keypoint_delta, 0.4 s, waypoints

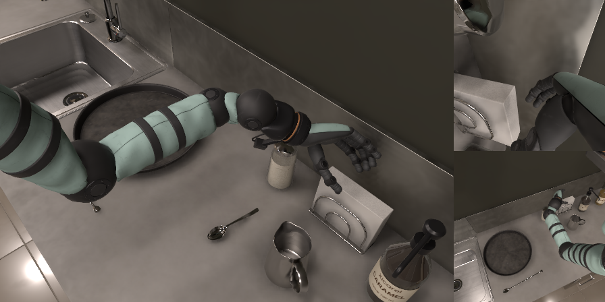R 251 578 468, 55 56 -62, 75 0 66, 66, tips 15 7 125, 24 87 125, 5 88 125, -14 88 122, -37 88 109. Camera 733, 1 74 68, 100 -2 0

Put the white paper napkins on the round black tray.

R518542482497500496504499502t500500500i500500500m500499500r500500500l500500500
